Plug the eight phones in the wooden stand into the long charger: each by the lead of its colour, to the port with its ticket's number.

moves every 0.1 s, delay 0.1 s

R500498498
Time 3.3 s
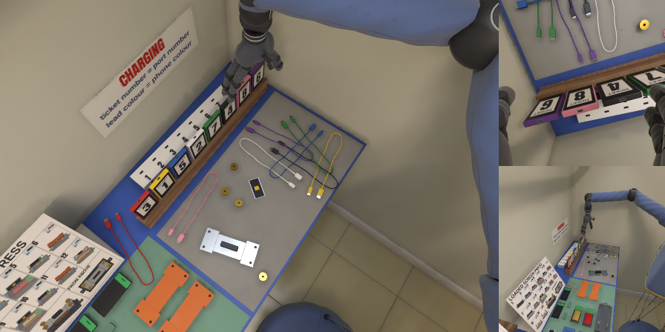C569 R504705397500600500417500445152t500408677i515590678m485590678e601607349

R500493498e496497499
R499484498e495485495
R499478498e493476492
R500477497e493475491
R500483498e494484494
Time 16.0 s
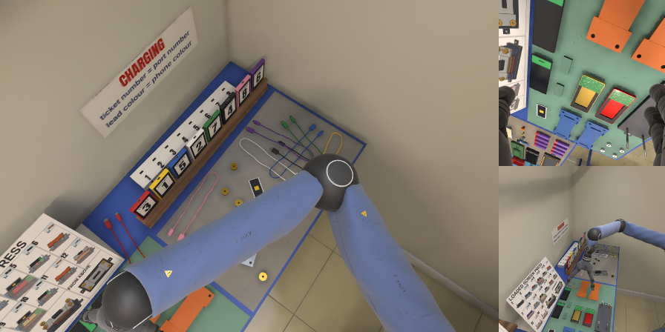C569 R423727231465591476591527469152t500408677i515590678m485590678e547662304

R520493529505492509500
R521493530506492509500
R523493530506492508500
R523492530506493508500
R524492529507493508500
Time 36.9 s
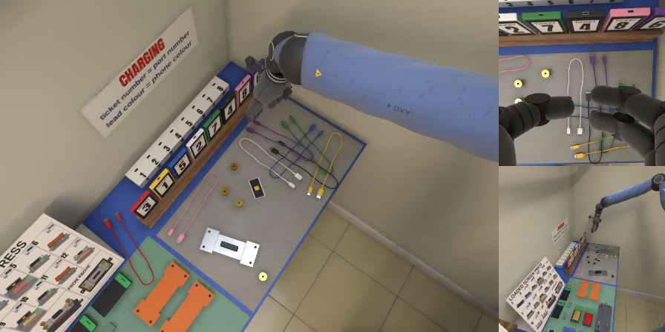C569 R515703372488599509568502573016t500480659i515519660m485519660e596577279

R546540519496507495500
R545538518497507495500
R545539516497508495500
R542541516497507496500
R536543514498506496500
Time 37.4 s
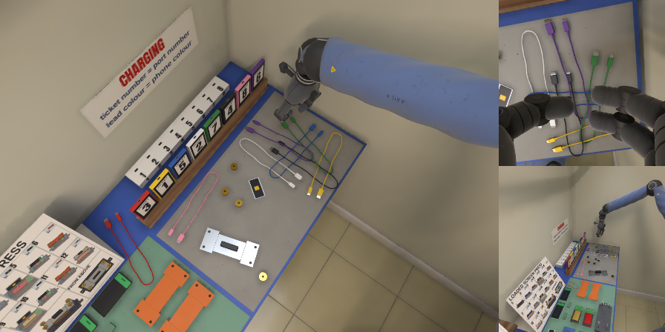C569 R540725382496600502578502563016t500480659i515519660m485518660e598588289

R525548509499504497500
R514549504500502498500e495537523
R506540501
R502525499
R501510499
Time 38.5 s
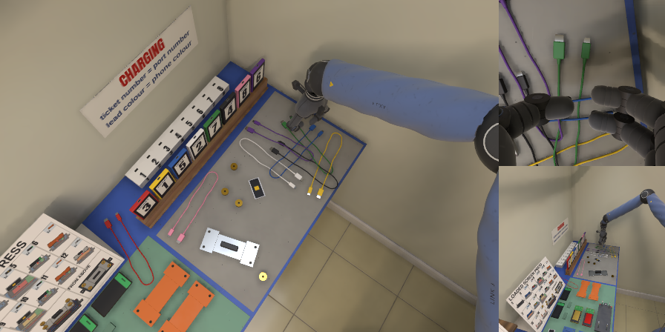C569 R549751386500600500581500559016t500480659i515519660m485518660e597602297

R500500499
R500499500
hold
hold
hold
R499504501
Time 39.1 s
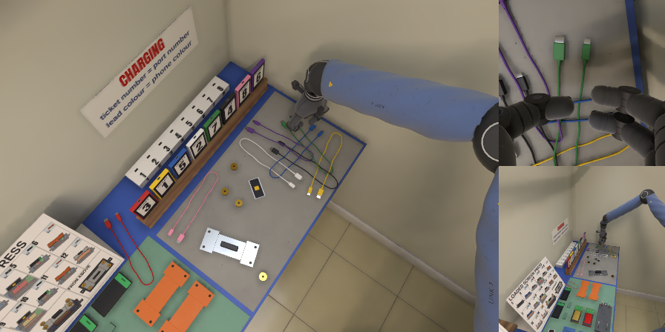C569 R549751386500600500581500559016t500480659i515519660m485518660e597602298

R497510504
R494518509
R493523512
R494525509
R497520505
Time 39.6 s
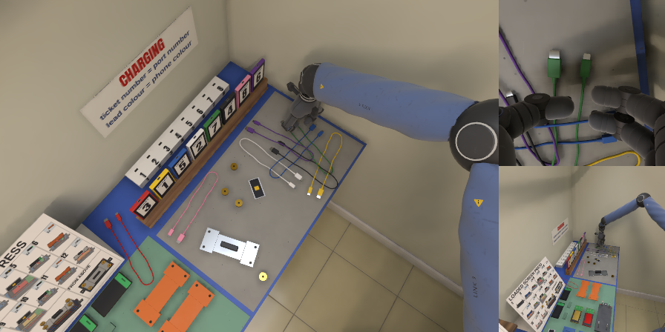C569 R546762391500600499581500559016t500480659i515519660m485518660e592612302

R499513502
R500507499
hold
hold
hold
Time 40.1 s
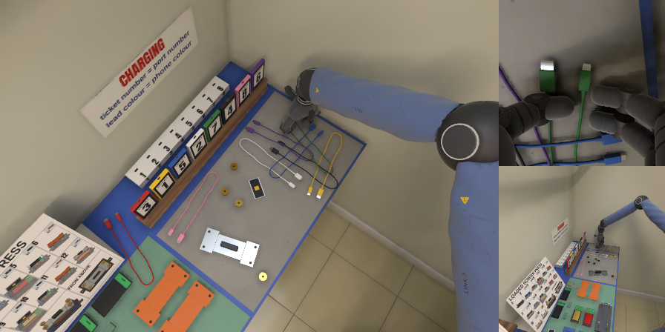C569 R545766391500600500581500559016t500480658i515519660m485518660e591615304

Rt500504500i500496500m500496500
Rt500505500i500495500m500495500
R501500499i500495500m500495500
Rt500504500i500495500m500495500
Ri500495500m500495500
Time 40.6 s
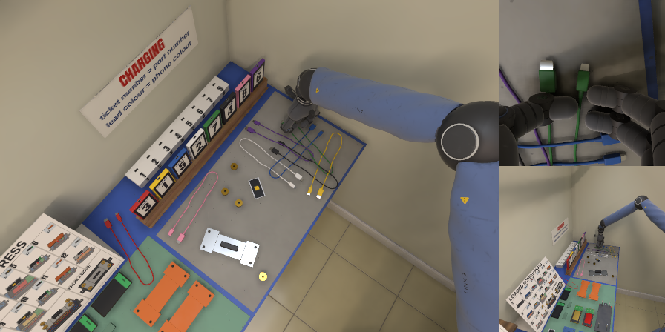C569 R545766391500600500581500559006t500485658i515513660m485513660e591615304

Rt500503500i500495500m500495500
Rt500503500i500495500m500495500
Rt500504500i500495500m500496500
Rt500504500i500500501m500496500
Rt500504500i500501500m500495500
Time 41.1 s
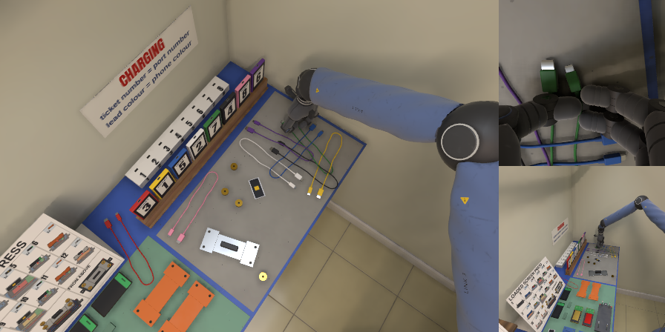C569 R545766391500600500581500559000t500489659i515508660m485507660e591615304

R500500499t500504500i500502500
R500499500t500505500
R499497501t500500499i500499499m500499499
R495496505500499500500t500502498i500496499m500497498
R489495509500498500500t500503498
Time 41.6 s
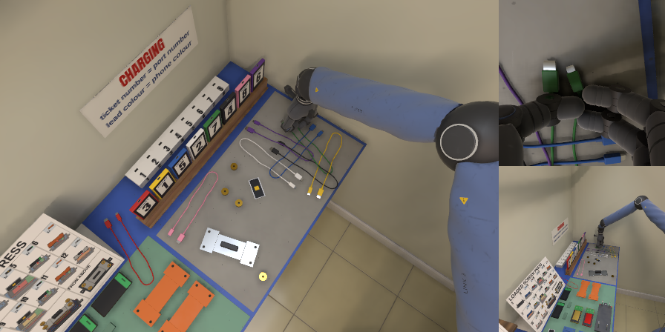C569 R544765392500600500580500559000t500490659i515509660m485505660e590616304

R485495512500498500500t500503498
R482496514500497500500t500502499
R481498516500496500500
R481498516501497500500
R482498515501497500500
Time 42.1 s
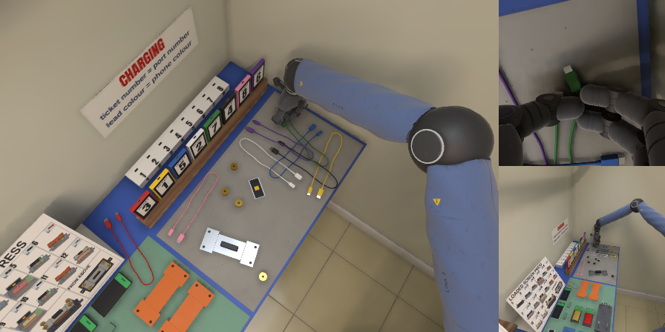C569 R534764401501600500577500564000t500491659i515507660m485505660e580623305

R483497515501497501500
R487498511500497501500
R493498506
R498498502
Rm500498499
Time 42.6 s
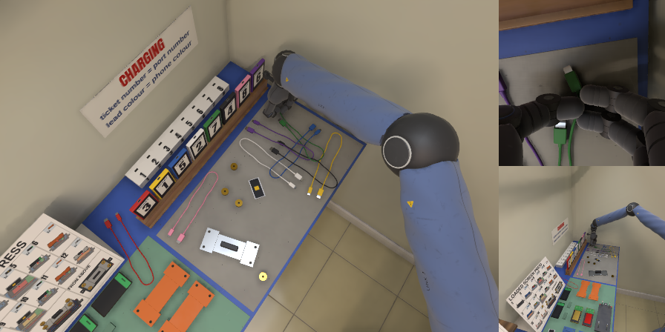C569 R528764406500600499575500566000t500491659i515507660m485505660e574629306

hold
hold
hold
hold
Rt500500499i500500499m500499499
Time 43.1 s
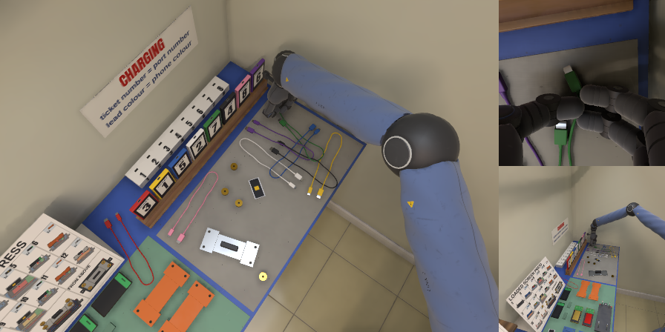C569 R528764406500600500575500566000t500491659i515507660m485505660e574629306

R501498499t500495500i500506500m500506500
Rt500489500i500511500m500513500
Rt500488500i500512500m500515500
hold
hold
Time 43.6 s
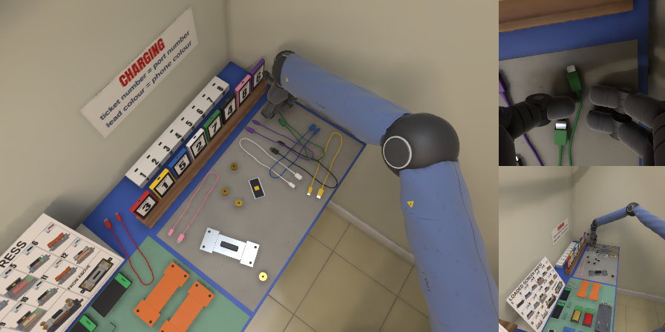C569 R528764406500600500575500566018t500479659i515519660m485519660e574629306

hold
hold
hold
hold
R501496499
R500492499
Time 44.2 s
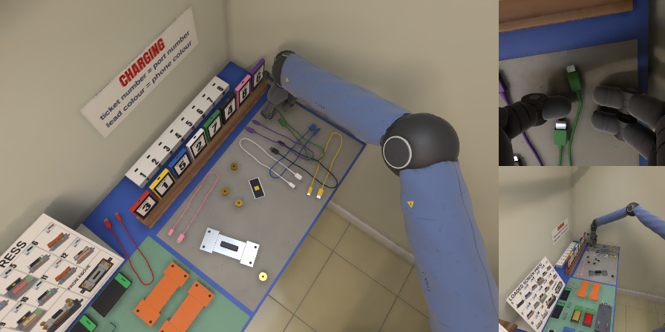C569 R528764406500600500575500566021t500477659i515520660m485521660e574629306

R500486499e497507502
R501479498
R501471499
R501466499
R500471498
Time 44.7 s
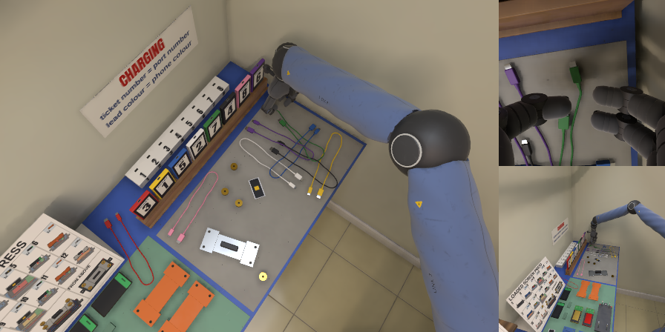C569 R528753406500600500575500566021t500477659i515520660m485521660e575622304

R501485499
hold
R501501499
hold
hold
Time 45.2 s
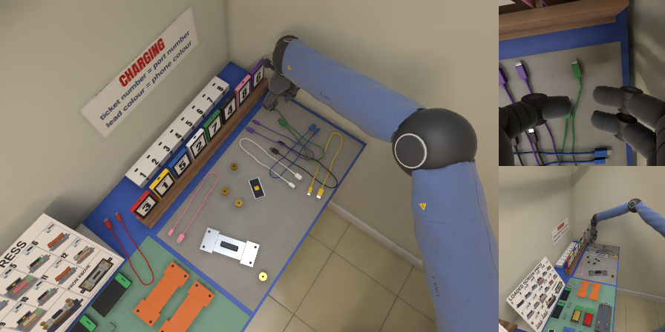C569 R528750406500600500575500566021t500477659i515520660m485521660e575620303

hold
R502496498
hold
hold
hold
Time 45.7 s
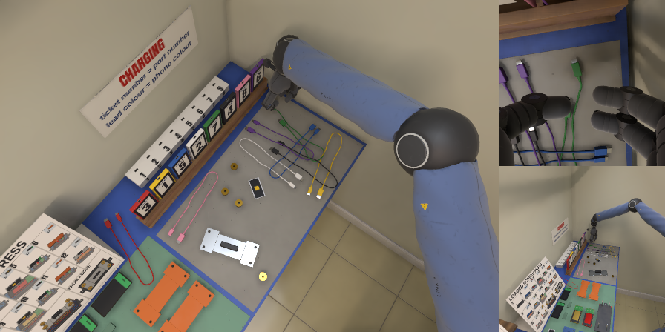C569 R528749406500600500575500566021t500477659i515520660m485521660e575619303

R505496489500503500500t500501500m500499500
R509494478500507500500
R514490466501512500500
R518489455500516500500
R520488448500519500500
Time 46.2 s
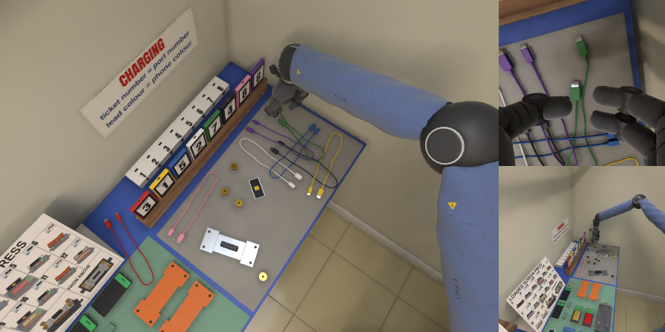C569 R533746393500600501585500553020t500478659i515520660m485520660e587608300

R522489444499521500500
R524488442499522500500
R525486440499522500500
R525485439498522499500
R524485439498522499500
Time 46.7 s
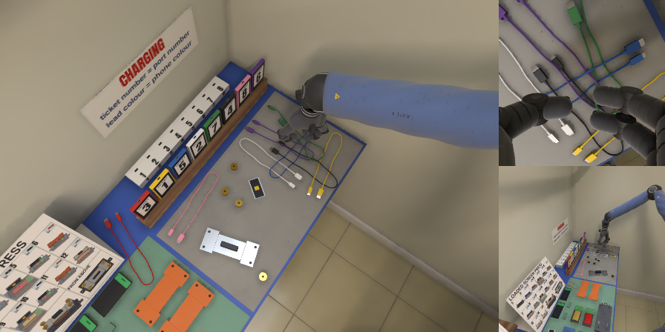C569 R545740362499600501599500516019t500478659i515520660m485520660e613591291

R523486439499522500500
R523487439499522500500e541490486
R522491442498521499500e536495489
R519497447498520499500
R514513461498515500500
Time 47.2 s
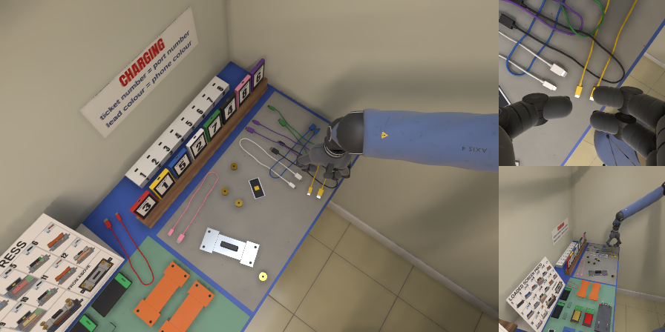C569 R557736331500600501597501477019t500478659i515520660m485520660e635584282

R508530477499509500500
R503536489
R500529496499501499500
R500516498
hold
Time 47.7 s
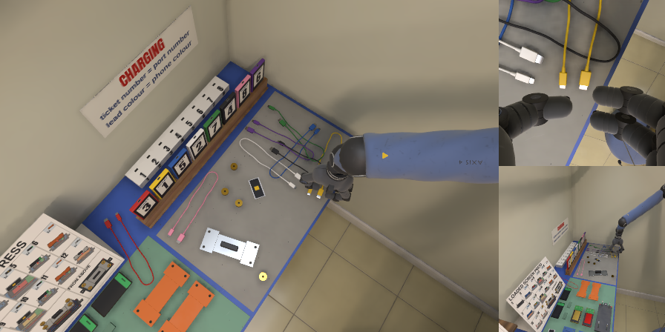C569 R559751325500600500595500469019t500478659i515520660m485520660e635591287

hold
R501498499
hold
hold
hold
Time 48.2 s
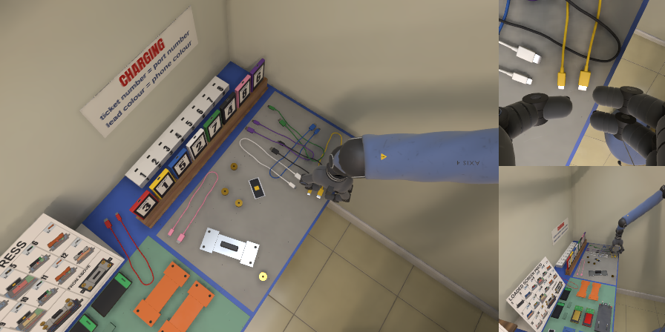C569 R559751325500600500595500469019t500478659i515520660m485520660e635592287

R499500500
hold
R499500500
hold
hold
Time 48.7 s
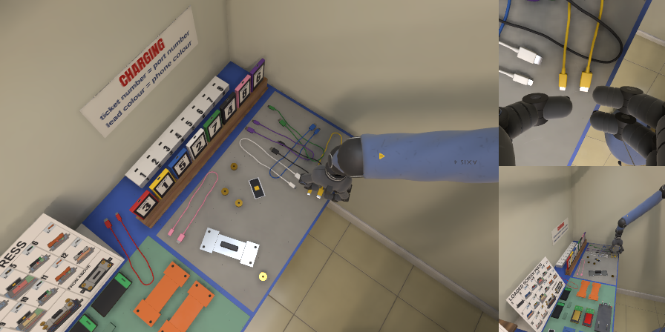C569 R559751325500600500595500469019t500478659i515520660m485520660e635592287

R501502501
R503506503500499500500
R505513506500498500500
R505518509500497500500
R504520509
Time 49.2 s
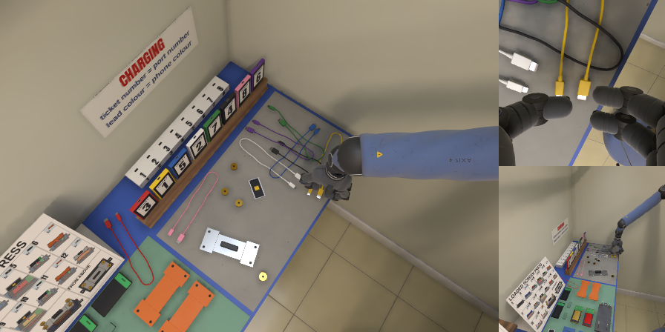C569 R560757328500600500596500471019t500478659i515520660m485520660e633595290

R505520508500498500500
R503516504
R501512501e497514509
R500507500
R501504499501500500500
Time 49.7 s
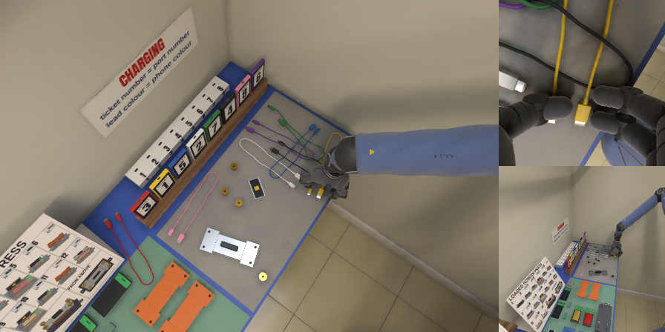C569 R561765331500600500596500473018t500480657i515520660m485520660e632600293

R501504499
Rt500498502
Rt500497503i500500501
hold
Rt500496504
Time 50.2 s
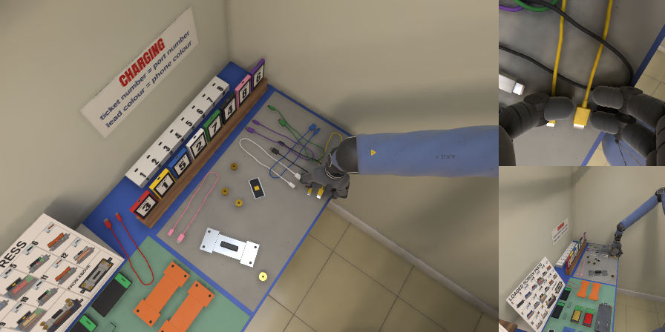C569 R562765331500600500596501473017t500480657i515520659m485520660e632600293

hold
Rt500502503i500496501m500495500
Rt500503502
Rt500504501i500496501m500495500
Rt500504500i500501500m500495500
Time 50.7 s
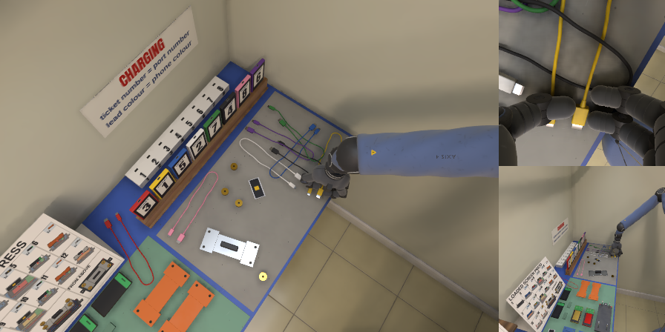C569 R562765331500600500596500473012t500483658i515518660m485516660e632600293

Rt500499500i500499500m500499500
Rt500501499i500497500m500498499
Rt500502498i500495499m500496498
hold
hold
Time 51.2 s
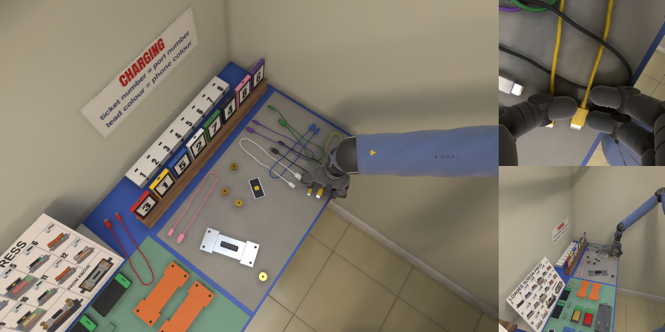C569 R562765331500600500596500473010t500484658i515517659m485515660e632600294

Rt500503499
hold
hold
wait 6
R498500498
R498498498
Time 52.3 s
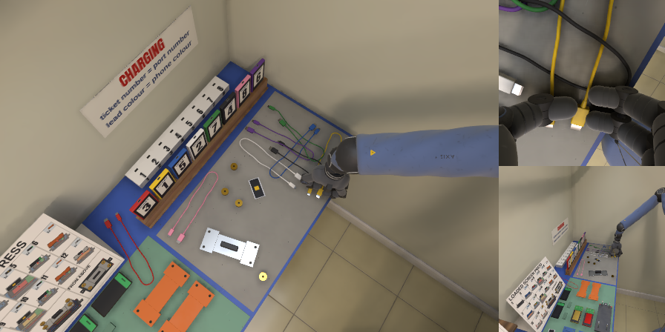C569 R562765331500600500596500473009t500484658i515516659m485515660e632600294

R499495498
R500491498
R500488498t500502499m500497499
R501484499t500501500i500500501
R501482499
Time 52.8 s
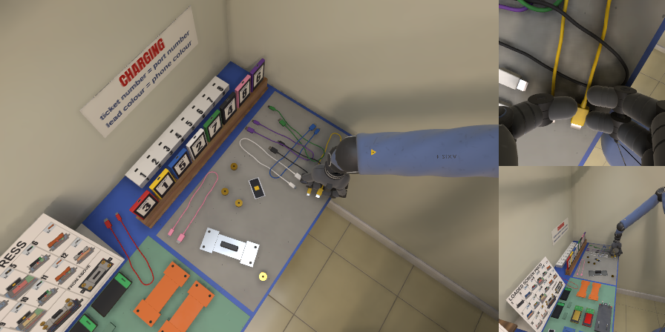C569 R561762330500600500596500473009t500484658i515514659m485515660e633597291

R500481499
R500482499t500502499
R500489500
R500496499
hold
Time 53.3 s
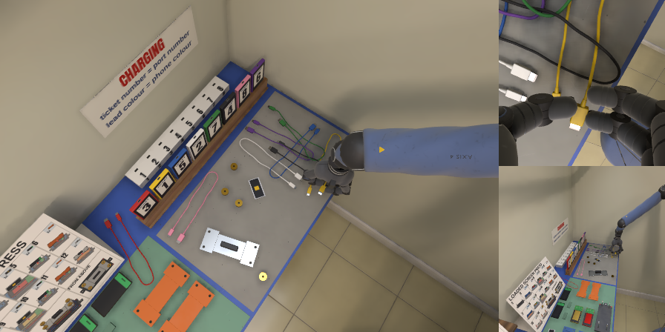C569 R562755331500600500596500473009t500483659i515515660m485515660e634594289

hold
hold
R496500495500502500500
R492502490500505500500
R487505482500510500500
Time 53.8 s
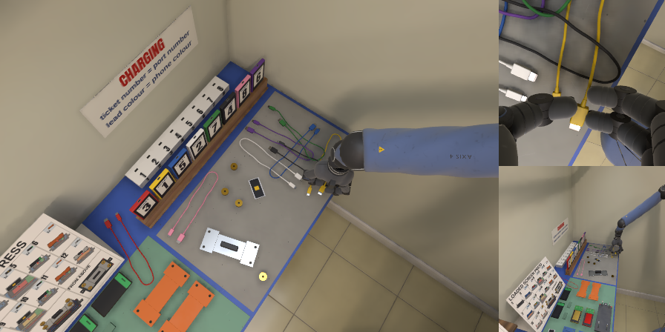C569 R561755329500600500596500471009t500483659i515515660m485515660e634594289

R483508475500513500500
R479509472500515500500
R477509471500515500500t500503499m500497499e490519515
R477508470500512500500i500499500m500496499
R476505469500509500500t500503498i500498499m500496498
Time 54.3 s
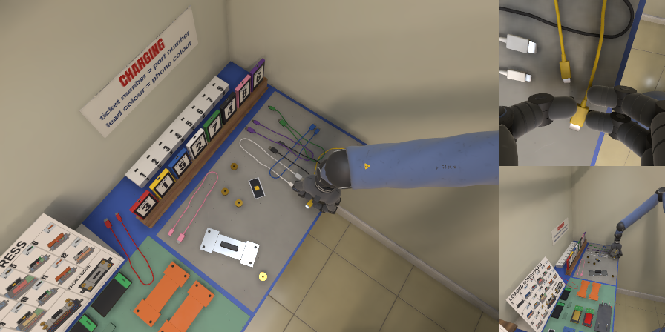C569 R550760316500600500586500448009t500484659i515514660m485515660e630601295

R476502470500505500500t500503498m500495498
R476499470500502500500t500504498
R476499470500501500500t500503498
R476499470499501500500t500502499i500501500m500496498
R477500472499501500500t500501499m500497498
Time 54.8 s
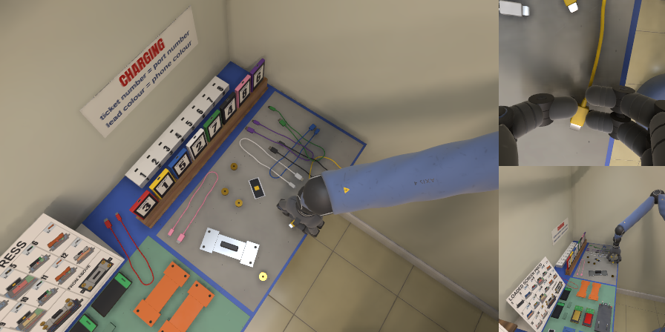C569 R537761300500600500582500442008t500484659i515513659m485515661e621606299

R479501474
R483504477500501501500
R488506482t500502499m500497499e488516508
R493507489e491514507
R497505494e494511505
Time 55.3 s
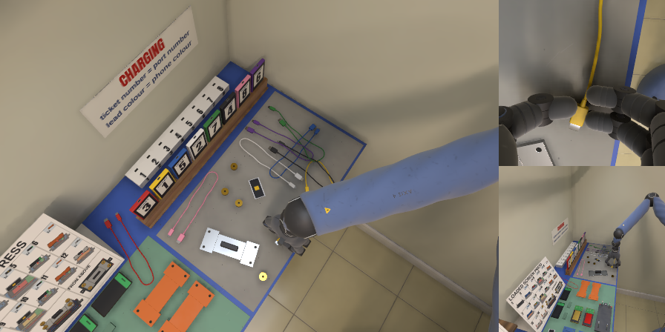C569 R528764289500600500581500441008t500483659i515514659m485515660e614612303

Re495505503
hold
hold
R501498499500500500500
hold
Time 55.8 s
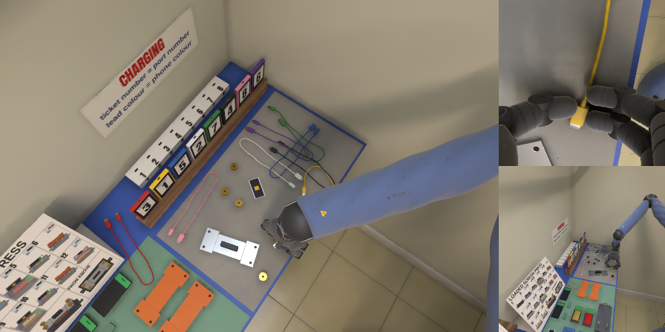C569 R527765288500600500581500441008t500483659i515514659m485515661e614613303

R500499499m500498499
Rt500501500m500499500
Rt500499500i500501500m500501500
Rt500497500i500503500m500502500
Rt500496500i500504500m500504500
Rt500495500i500504500m500505500
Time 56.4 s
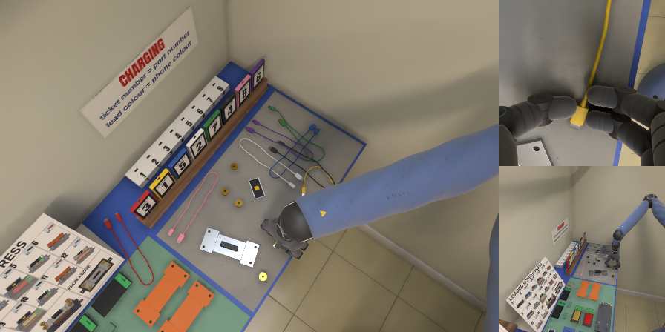C569 R527765288500600500581500441012t500482659i515515659m485516661e614613303

Rt500497500i500504501
hold
hold
Rm500500499
R501497499
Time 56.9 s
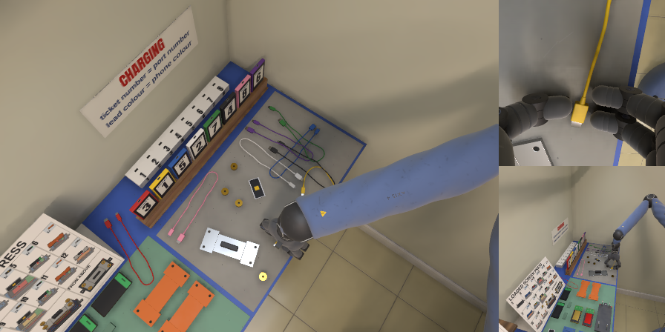C569 R527765288500600500581500441019t500478659i515520660m485520661e614613303

R501493499
R501486499
R500479499
R499474497
R494471490
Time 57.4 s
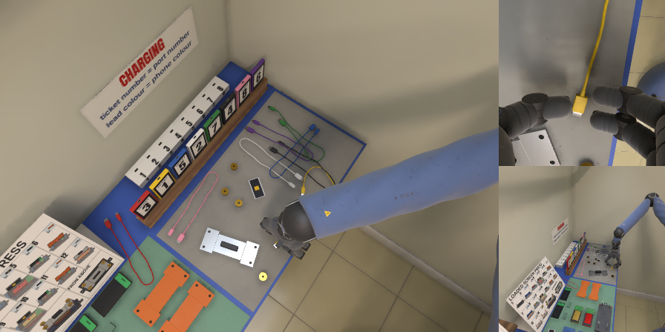C569 R527757288500600500581500441020t500478659i515520660m485520660e617609301

R488472483
R491483486
R497494494
hold
hold
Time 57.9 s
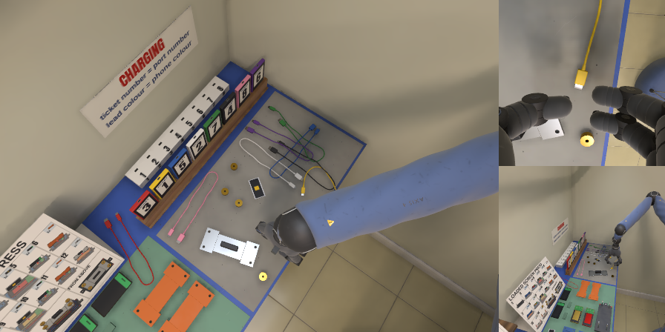C569 R523750283500600500581500441020t500478659i515520660m485520660e616608300

hold
hold
R501498498
hold
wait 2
R503502501
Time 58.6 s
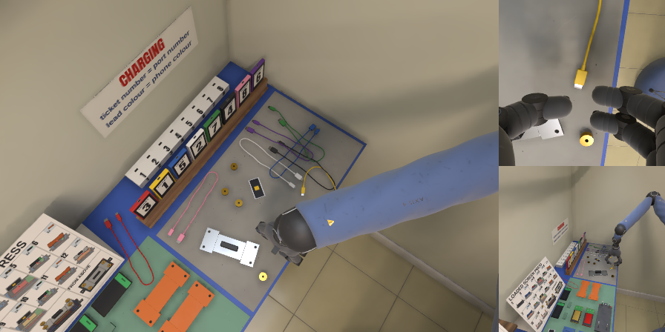C569 R523750283500600500581500441020t500478659i515520660m485520660e616607300

R504507503500501500500
R505515507500502500500
R506520509500502500500
R507523509500502500500
R506521508501502500500
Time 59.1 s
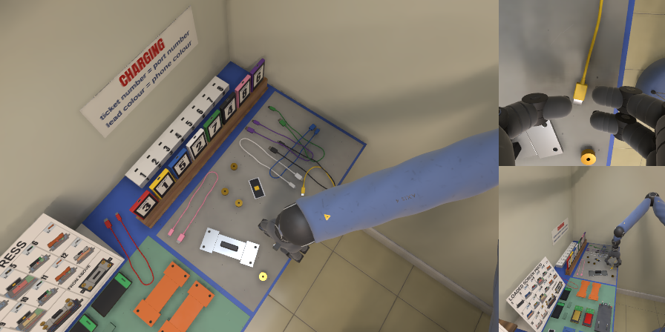C569 R526759287500600499579499439020t500478659i515520660m485520660e615610302

R504517504
R502513501
R501508500
R501504499
R501501499
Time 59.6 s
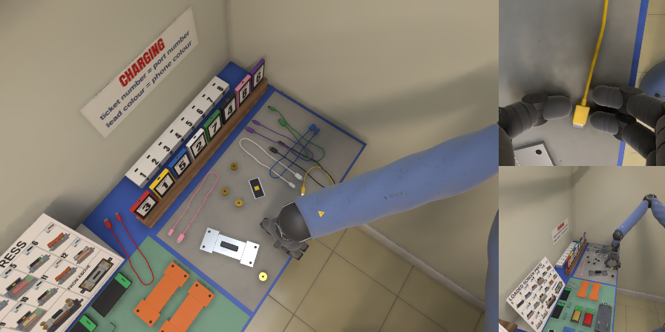C569 R527766288500600500578500438020t500478659i515520660m485520660e612613303

hold
hold
Rt500505500i500495500m500495500
hold
hold
Rt500503500i500495500m500496500
